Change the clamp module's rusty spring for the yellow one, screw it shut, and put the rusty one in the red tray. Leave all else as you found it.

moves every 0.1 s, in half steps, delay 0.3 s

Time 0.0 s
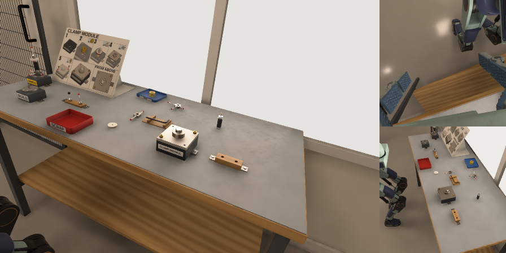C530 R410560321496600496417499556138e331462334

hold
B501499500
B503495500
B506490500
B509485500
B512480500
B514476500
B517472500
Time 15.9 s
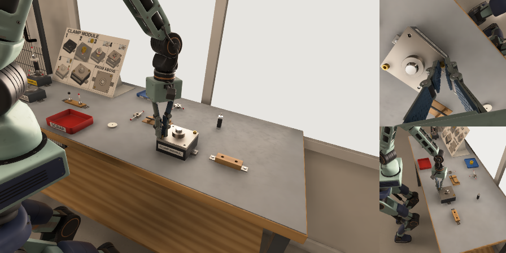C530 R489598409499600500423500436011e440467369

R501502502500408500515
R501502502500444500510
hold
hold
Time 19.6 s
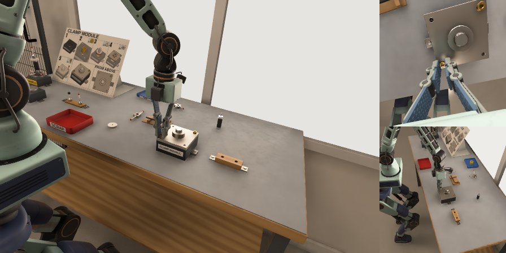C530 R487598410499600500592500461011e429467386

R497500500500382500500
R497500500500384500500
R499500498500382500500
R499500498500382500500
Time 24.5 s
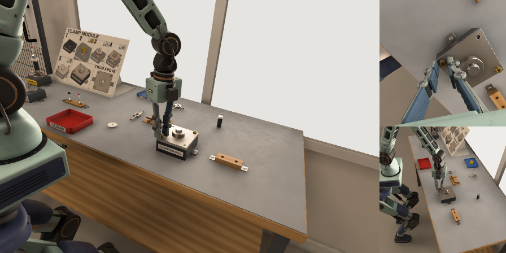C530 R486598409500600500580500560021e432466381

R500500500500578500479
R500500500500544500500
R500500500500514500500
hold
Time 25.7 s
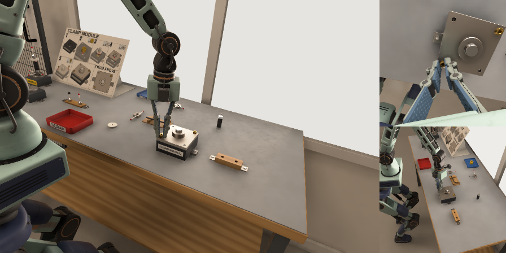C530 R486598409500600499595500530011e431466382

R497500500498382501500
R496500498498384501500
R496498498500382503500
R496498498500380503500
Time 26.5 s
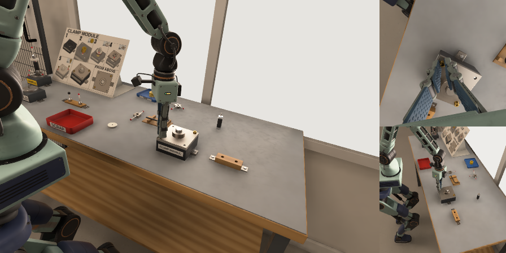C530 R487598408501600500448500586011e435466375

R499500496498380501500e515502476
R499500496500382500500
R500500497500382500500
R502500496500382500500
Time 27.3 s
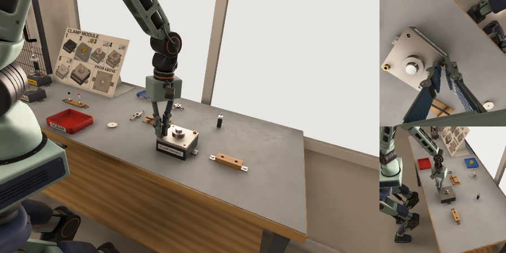C530 R488597409499600501421500439011e440467367

R503502498499422498514
R503502498499456498510
R502502499500484500500
hold
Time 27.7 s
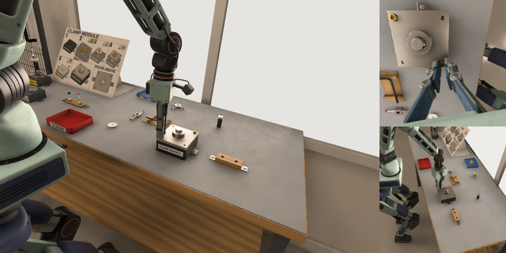C530 R488597410499600501492501400011e443467364

hold
hold
R500500500500552500500
R500500500500602500500
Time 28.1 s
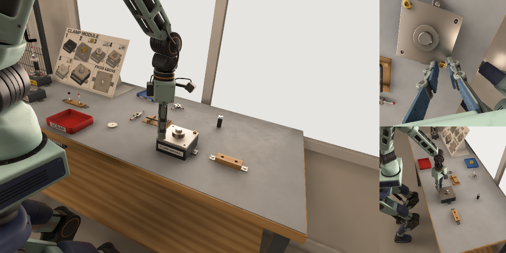C530 R488598410499600500513500401021e444468363

R501498502500616500500
R501500502500618500500
R500500500500618500500
R498500501500618500500
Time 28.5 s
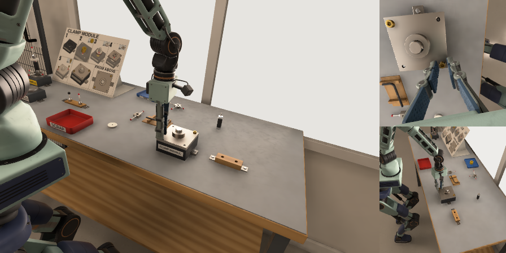C530 R489598409499600500465500406021e442467365

R500500500500618500500
R500500500500618500500
R499500498500618500500
R499500498500618500500
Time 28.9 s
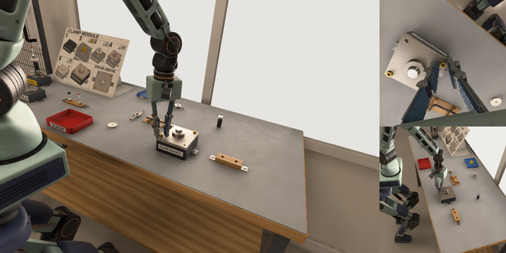C530 R488598408500600501402500480021e438466370

R500500500500618500500
R500500500500618500500
R500500500500618500500
R500500500500618500500
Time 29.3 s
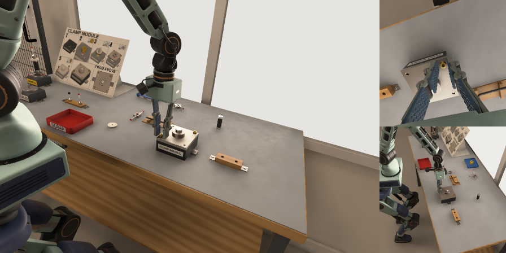C530 R487598407501600501417500556021e436466373

R500500500500618500500
R500500500500620500500
R500500500500618500500
R500500500500616500500e496500511
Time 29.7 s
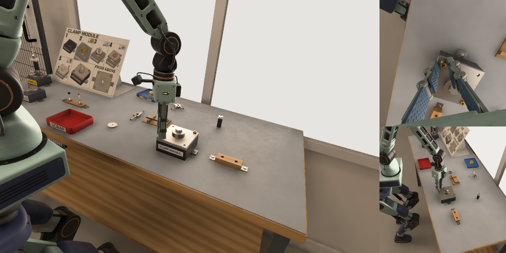C530 R486598408501600500491500600021e434466377

R500500500500618500500
R500500500500620500500
R500500500500618500500
R500500500500614500500
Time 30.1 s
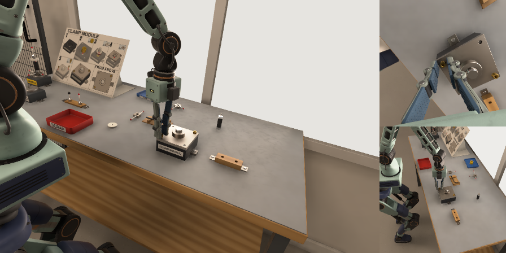C530 R486597409500600499573500568021e432466380

R500500500500600500500
R500500500500578500479
R500500500500544500500
R500500500499516498500
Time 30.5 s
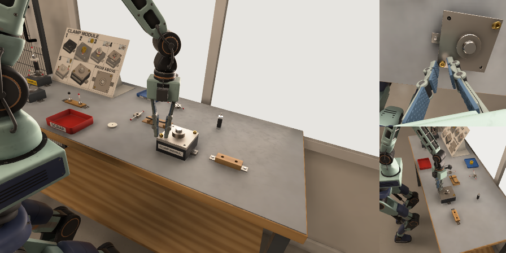C530 R487598410499600499599501488021e430467384

R500500500499502498500
R500500500500490500500
R502500499500450500500
R502500499500406500500
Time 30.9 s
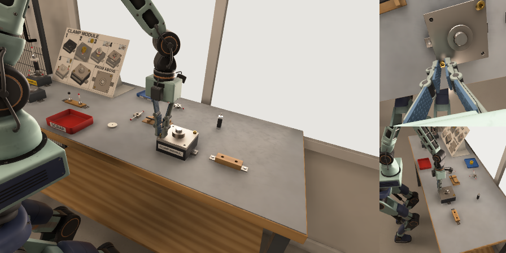C530 R487597410500600499592500460011e429467386

R500500500500384500500
R500500500500382500500
R499500498500382500500
R499500498501382502500
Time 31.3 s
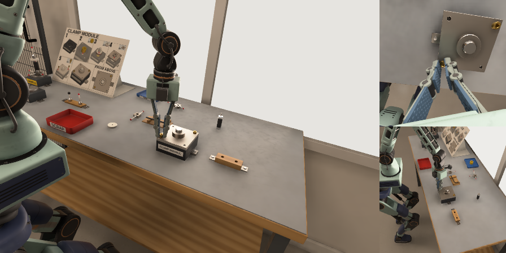C530 R486597410500600499600500508011e430467384

R499500498501382502500
R499500498500382500500
R499500498500382500500
R499500498498380501500
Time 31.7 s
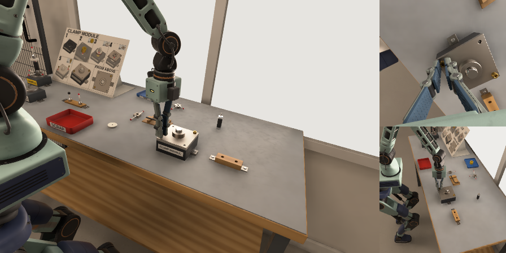C530 R486597409501600500555500583011e432466380

R498500497498382501500
R499500496500382500500
R499500496500382500500
R499500496497384500500
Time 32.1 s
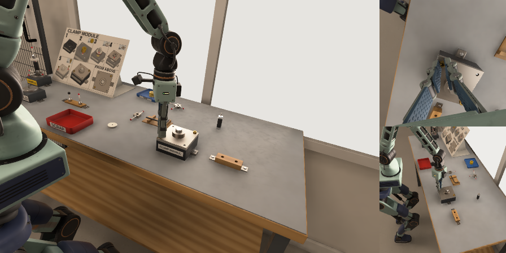C530 R487597408501600500470500595011e434466376

R499500496497382500500
R499500496498382501500
R499500496500382500500
R499500496500382500500
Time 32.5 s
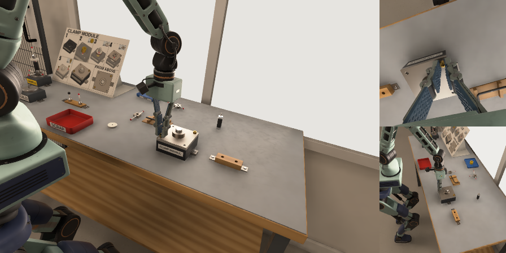C530 R488597408501600501407500536011e436466373

R500500497498382501500
R500500497497382500500e516504478
R500500497500380500500
R500500497500384500500
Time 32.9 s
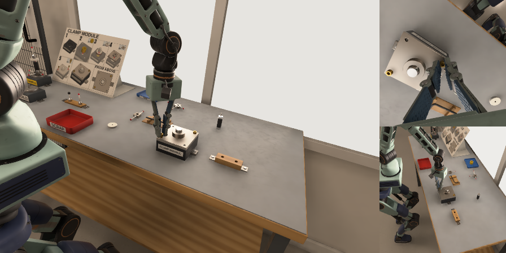C530 R488597409500600501414500449011e439466369

R500500497500392500500
R500500497500406500500
R500498497500444500500
R502492499500480500500
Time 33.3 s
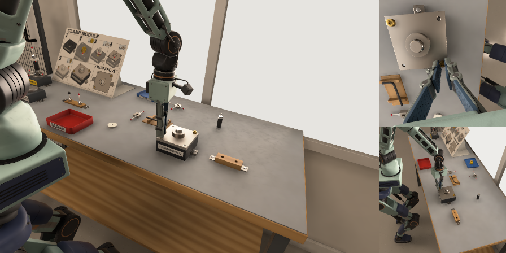C530 R488597409499600500486500401011e442467364

R502478499
R502468499
R500478500
hold
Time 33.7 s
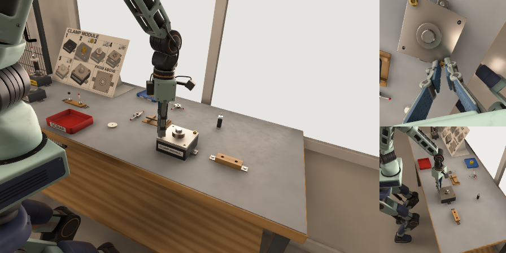C530 R488596410499600500521500402011e443467362

hold
hold
R519476496500548500500
R540454490500594500500
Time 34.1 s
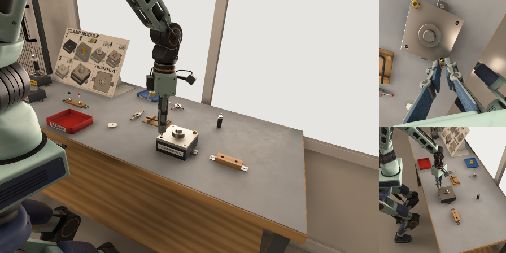C530 R488592410499600500521500402011e440466361

R560454487500608500500
R579466485500610500500
R590484487500610500500
R593498487500610500500
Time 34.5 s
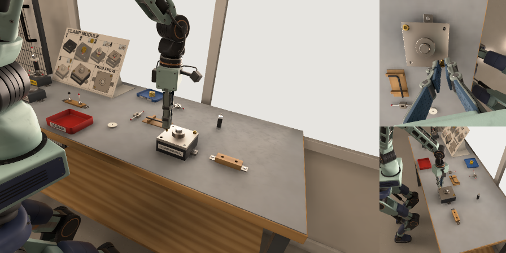C530 R494586408499600501476501403011e438465362

R594510489499612498500
R590516490499610498500
R586522488499612498500
R582530486500612497500
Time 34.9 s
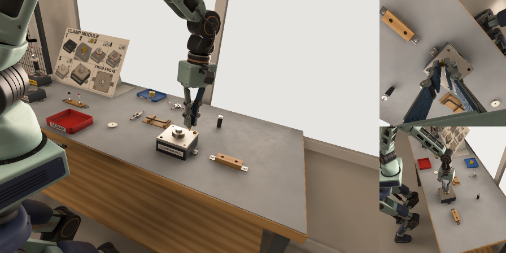C530 R514583404499600501412499453011e446469365

R578544487500612497500
R572554489500610497500
R555556494499610498500
R532546496499602498500
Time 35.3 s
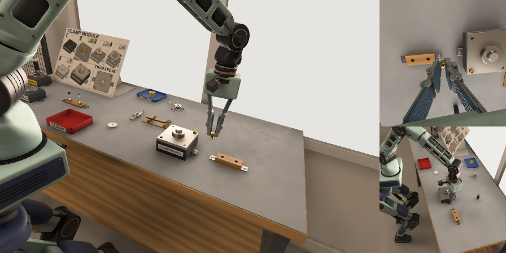C530 R532589400500600501406499535011e458478371

R513526498500566497500
R504508499
R500500500
hold
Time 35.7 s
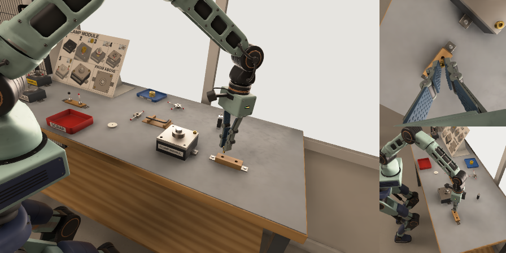C530 R541599399500600500457500591011e468488378

hold
R497502500
R494508499
R493516500
R496524501
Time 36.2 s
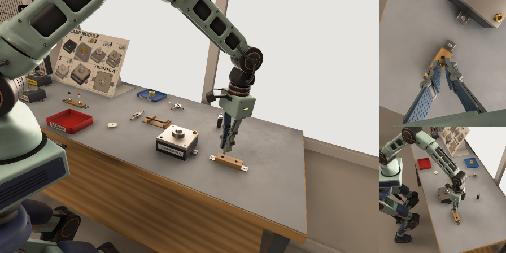C530 R541600399501600500461500592011e468488379

R498526501
R500524500
R500516500
R500510500
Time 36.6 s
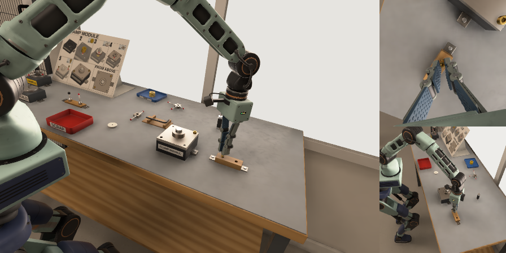C530 R540604399501600500461500592011e468489379

R500504500
hold
hold
R500502500500500500515
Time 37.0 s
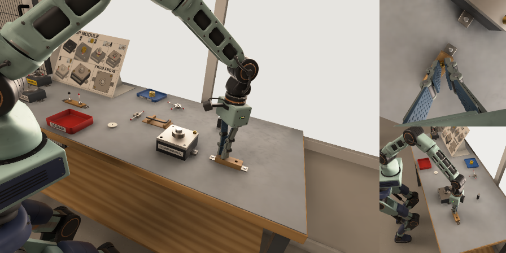C530 R540607399501600500461500592011e469490379

hold
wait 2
R500492500
R500478500
R500466503500526500500
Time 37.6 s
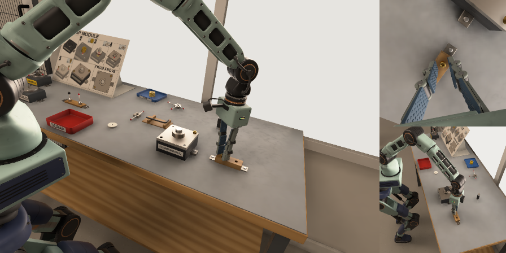C530 R540607399501600500461500592026e469491379

R496462505500570500500
R488458511500600500505e473482520
R479458518500610500500e466478525
R469460526500612500500
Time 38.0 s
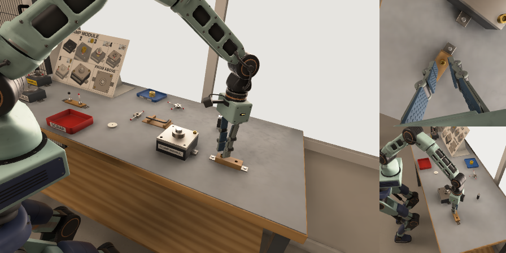C530 R540603399501600500468500595026e468489380

R463466530498612501497
R461474532498612501500
R461482532500612500500
R460488533500610500500
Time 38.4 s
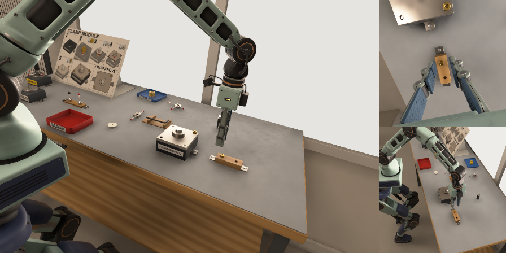C530 R535594404501600500545500589031e460484385

R458492534501612502507
R458496534500612500500
R458502534500612500500
R461508532500608500500
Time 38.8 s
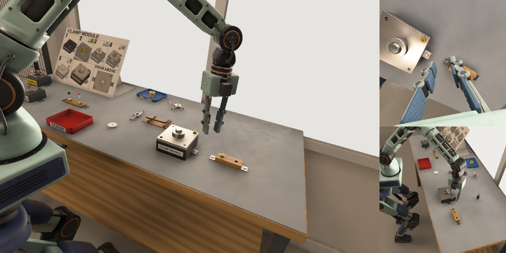C530 R526589413500600499599500516029e449480395

R470514523498610501500
R481514514498586501500
R492508506501542502500
hold
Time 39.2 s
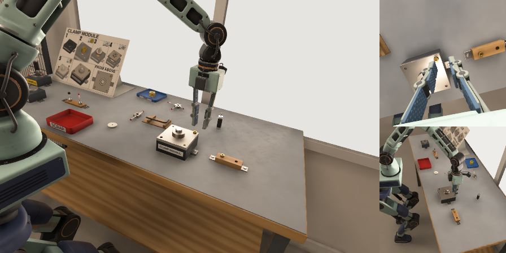C530 R519590420500600500584500445028e442480401

R500498500500500500500
hold
hold
R503524500
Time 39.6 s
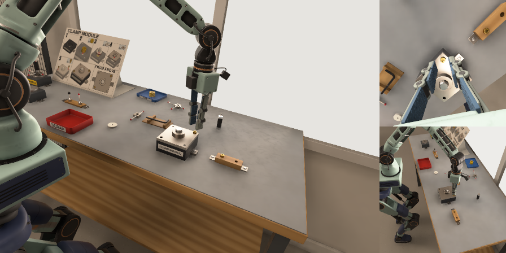C530 R517592421499600500556501417028e440482405

R504544502
R503536500
R500516497
R499506498
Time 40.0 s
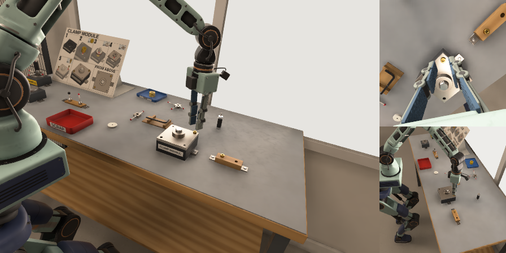C530 R517593422499600500556500417028e440482406

hold
hold
R500500500500500500472
hold
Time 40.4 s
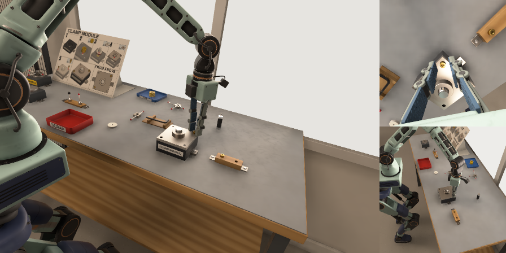C530 R517598422499600500556500417028e442485407

hold
hold
hold
hold
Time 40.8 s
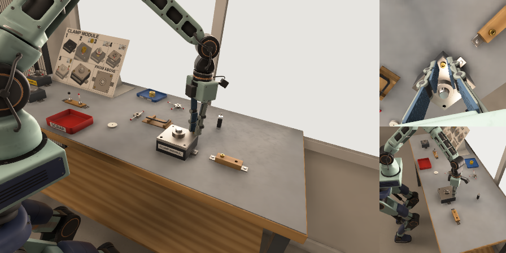C530 R517599422499600500556500417015e442485407

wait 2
R500500500500450500500
R499500498500400500500
R499500498500382500500
R499500498501380502500
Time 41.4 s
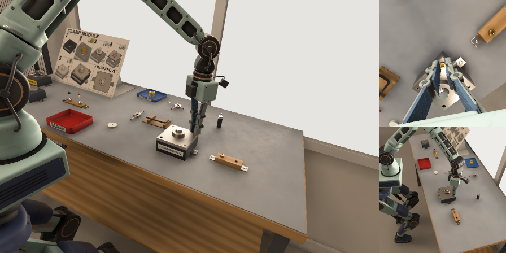C530 R517599422499600499560500420013e442485407

R499500498501382502500
R499500498501382502500
R499500498500380500500
R500500497500380500500
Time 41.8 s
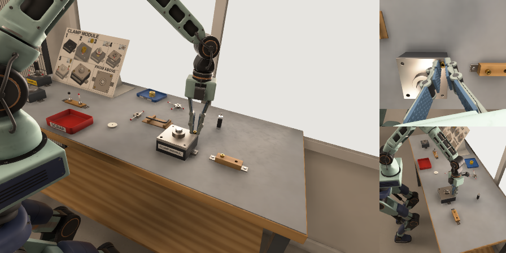C530 R516598421500600499600500496011e445482401

R500500497501384502500
R500500497501384502500
R499500498500380500500
R499500498500382500500
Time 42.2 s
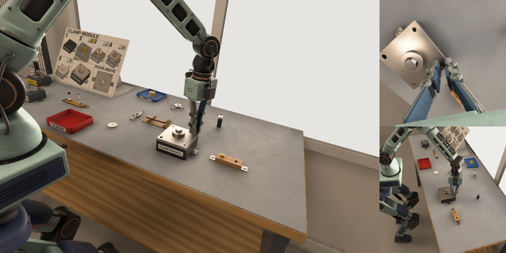C530 R515598420501600500557500582011e449479392

R499500498500384500500
R500500500500384500500
R500500500500380500500e520502467
R500500500498380501500e522502466
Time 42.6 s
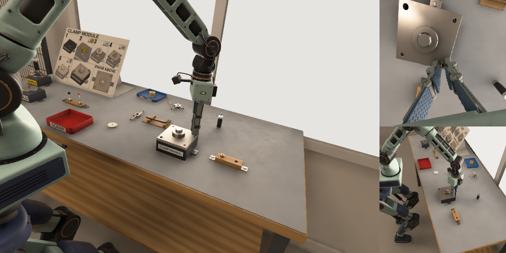C530 R515598419501600500482500598011e452479387

R500500500500382500500
R498498501500382500500
R498498501500382500500
R498498501501382502500
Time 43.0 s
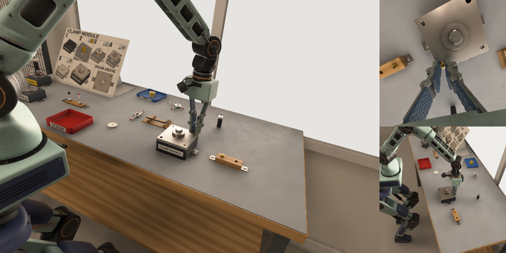C530 R516598419501600500411501546011e456479381

R499498498501380502500
R499498498500382500500
R499498498500382500500
R499498498500384500500
